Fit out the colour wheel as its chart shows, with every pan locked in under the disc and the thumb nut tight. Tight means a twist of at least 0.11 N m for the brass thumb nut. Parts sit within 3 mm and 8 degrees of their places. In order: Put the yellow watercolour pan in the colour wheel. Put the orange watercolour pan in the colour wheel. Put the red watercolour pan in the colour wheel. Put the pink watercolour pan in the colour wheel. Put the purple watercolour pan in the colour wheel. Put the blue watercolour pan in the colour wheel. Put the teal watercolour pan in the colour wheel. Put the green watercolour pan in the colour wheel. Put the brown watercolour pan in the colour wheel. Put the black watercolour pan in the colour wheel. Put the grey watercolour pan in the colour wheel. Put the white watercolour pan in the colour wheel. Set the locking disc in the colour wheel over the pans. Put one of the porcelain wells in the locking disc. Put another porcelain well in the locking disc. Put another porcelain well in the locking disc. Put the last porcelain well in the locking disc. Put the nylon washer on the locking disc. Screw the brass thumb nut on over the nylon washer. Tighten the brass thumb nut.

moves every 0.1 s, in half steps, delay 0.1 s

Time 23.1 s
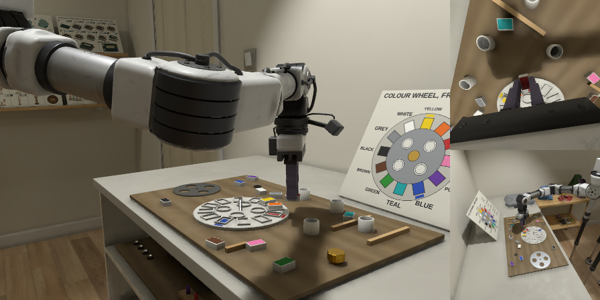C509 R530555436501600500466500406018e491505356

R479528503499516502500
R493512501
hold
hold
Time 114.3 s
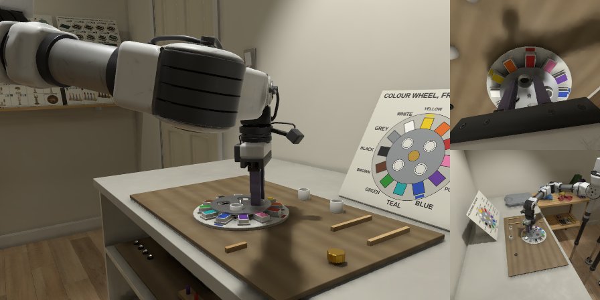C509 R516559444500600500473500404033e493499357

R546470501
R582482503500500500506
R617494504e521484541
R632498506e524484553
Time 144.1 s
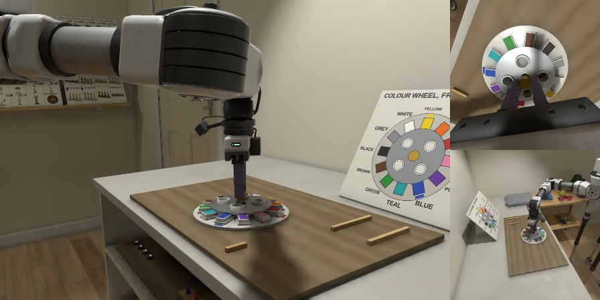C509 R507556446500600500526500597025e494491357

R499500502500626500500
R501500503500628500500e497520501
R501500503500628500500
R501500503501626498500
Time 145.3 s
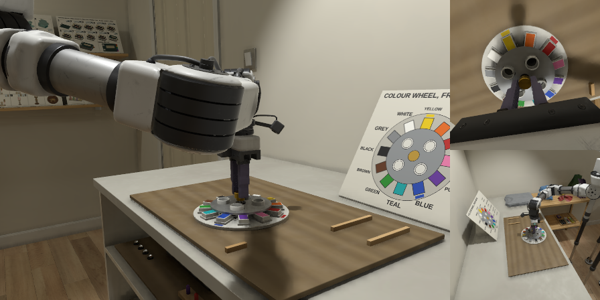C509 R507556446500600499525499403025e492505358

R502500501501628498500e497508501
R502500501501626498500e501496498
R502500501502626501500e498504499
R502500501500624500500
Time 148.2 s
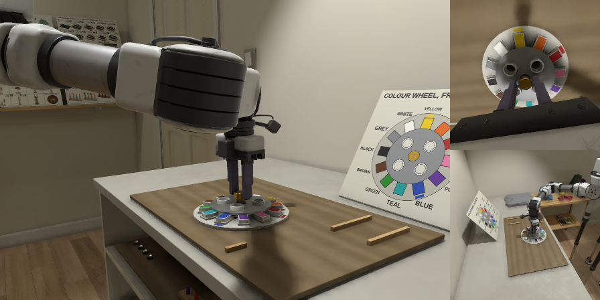C509 R507556446500600500567500426034e493500357

R500498500498376499500e506472501
R498500499500376500500
R500500500500374500500e504476502
R500500500500374500500
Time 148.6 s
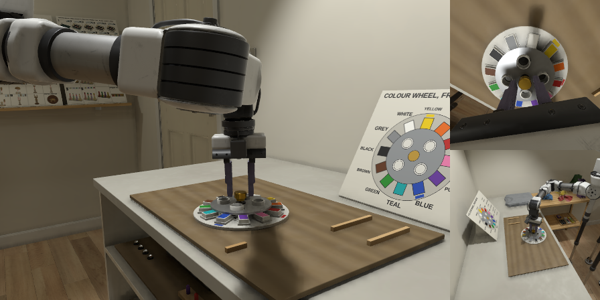C509 R507556446500600500600500502034e494495357

R500500500500376500500
R500502500500376500500e503478499
R500500500500374500500
R500498500500374500500
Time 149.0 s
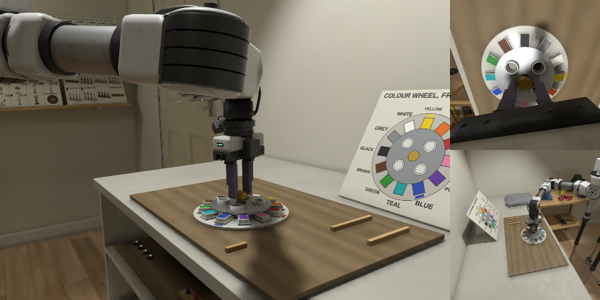C509 R507556446500600500563500577034e494491357

R500500500500376500500
R500500500500376500500e502484501
R500500500500376500500
R500500500500374500500e503478503
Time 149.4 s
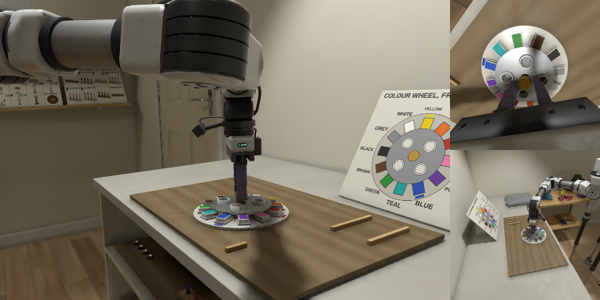C509 R507556446500600500482500598034e495488357

R500500500500374500500
R500500500500386500500
R500500500500408500500
R500500500500438500466
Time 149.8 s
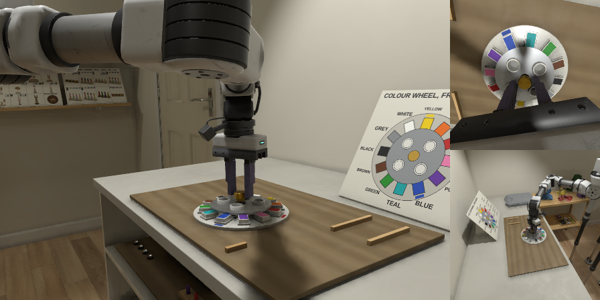C509 R507556446500600500416500555034e495485358

R500500500500470500500
hold
hold
hold
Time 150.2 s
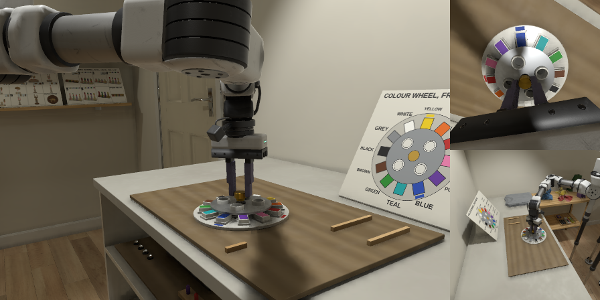C509 R507556446500600500407500537025e495485358

hold
R500500500500514500500e501494503
R500500500500540500500
R500500500500572500500
R500500500500602500500e498510495
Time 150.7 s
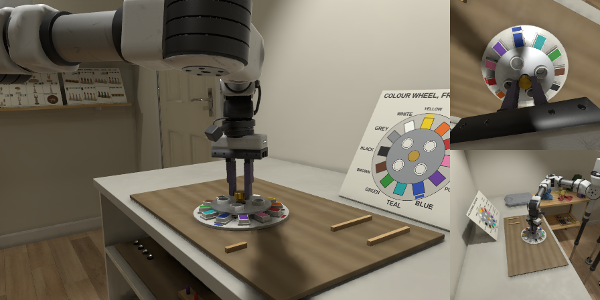C509 R507556446500600500412500547025e495484358

R500500500500620500500
R500500500500626500500e498510495
R500500500500626500500
R500500500500626500500
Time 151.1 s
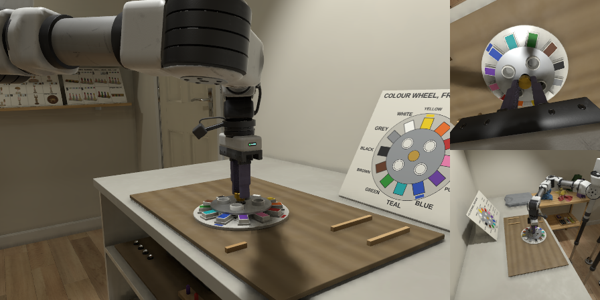C509 R507556446500600500469500595025e495487358

R500500500500626500500e498514499
R499500502500626500500
R499500502500626500500
R499500502500628500500e498516499
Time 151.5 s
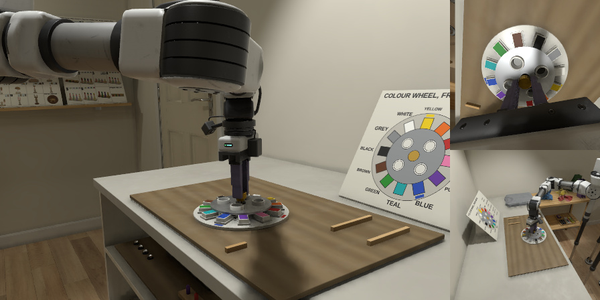C509 R507556446500600500553500585025e495489357

R499500502500628500500
R499500502500626500500
R501500503500626500500e497522501
R501500503500626500500
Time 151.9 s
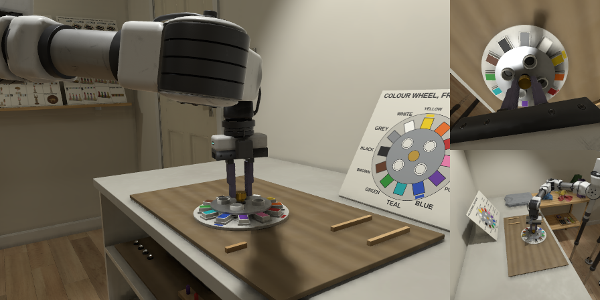C509 R507556446500600500599500514025e494494357

R501500503501626498500e497518501
R501500503501626498500
R501500503501628498500e496524500
R501500503503628499500
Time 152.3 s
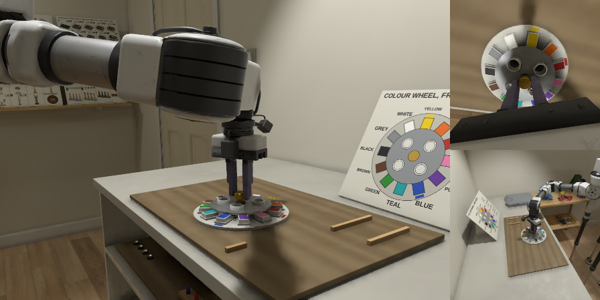C509 R507556446500600499575500433025e493498357

R503500503501626498500e495526502
R504500502500626500500
R504500502500628500500e494528504
R502500501501628498500
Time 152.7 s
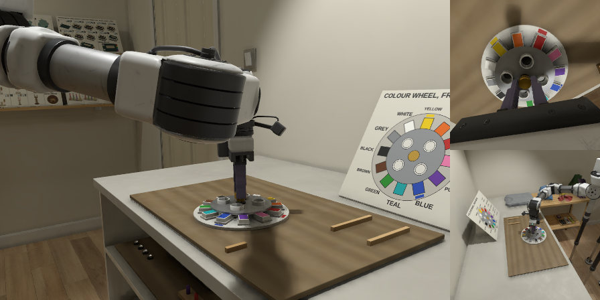C509 R507556446500600499497499400025e492503358

R502500501501626498500e492530503
R502500501501626498500
R502500501501614498500e492528503
R502500501501594498500
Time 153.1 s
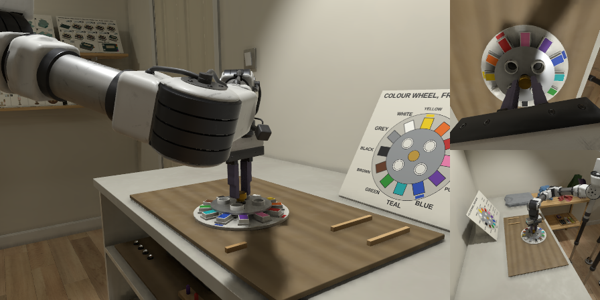C509 R507556446500600500421499438025e491510359

R502500501501564498500
R500500500500532500500
hold
hold
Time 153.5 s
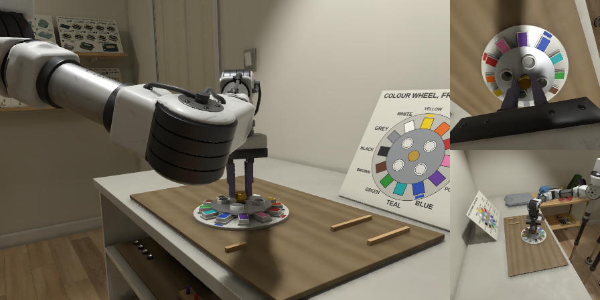C509 R507556446500600500402500482025e489514360

R500500500501498498514
R500500500500500500509
R500500500500500500500
hold
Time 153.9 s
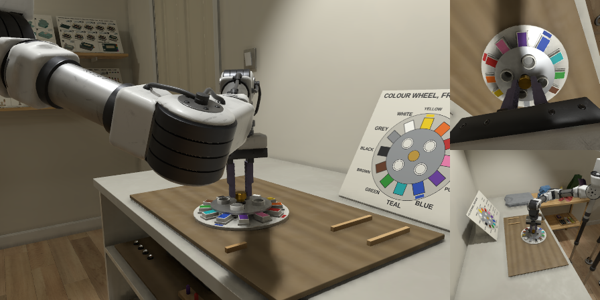C509 R507556446500600500402500482025e489514360

hold
hold
R500500500500496500500
R500500500500472500500
R500500500500444500500e507476494
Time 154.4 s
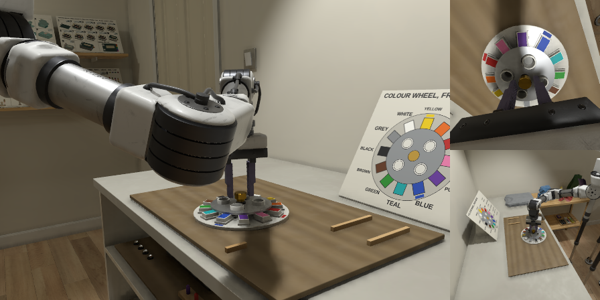C509 R507556446500600500402500481034e489514360

R501500498500412500500
R503498499500390500500
R500500500500378500500e508468493
R499500502500374500500
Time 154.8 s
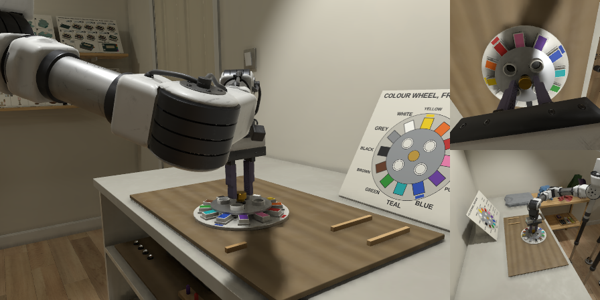C509 R507556446500600500425500433034e491509358

R500500500500372500500e508468497
R500500500500372500500
R501500498500374500500e506468496
R500500500500374500500
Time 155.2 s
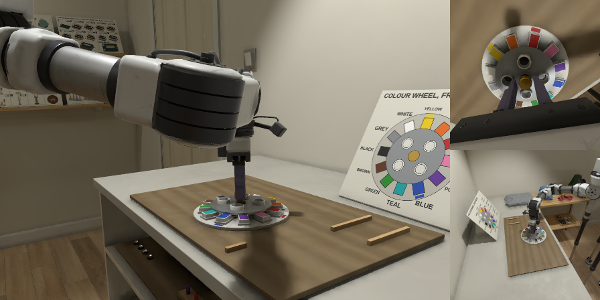C509 R507556446500600500503500400034e492503358

R500500500500374500500
R500500500500374500500e506470501
R500500500500374500500
R500498500498374499500
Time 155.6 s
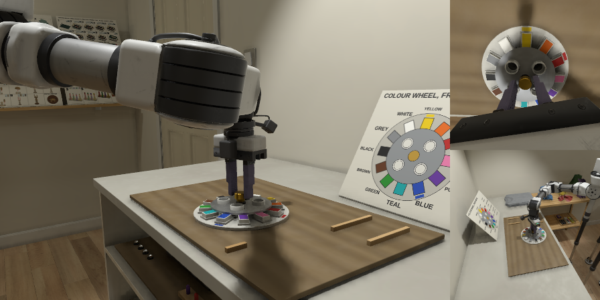C509 R507556446500600500579500438034e493498357

R500500500500374500500e504480502
R500500500500372500500
R500500500500374500500
R500500500500374500500e503478499
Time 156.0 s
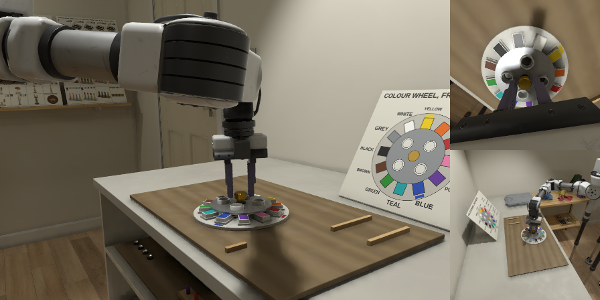C509 R507556446500600500598500521034e494493357

R500500500500374500500
R500500500500372500500
R498500499500374500500e502484501
R500500500500374500500
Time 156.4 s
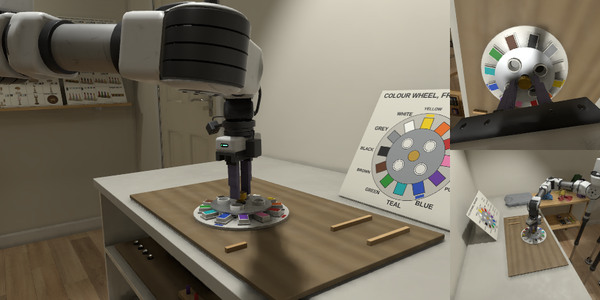C509 R507556446500600500547500588034e495489357

R500500500500374500500e503480503
R500500500500372500500
R501498498501374498500
R500500500500378500500e501486498
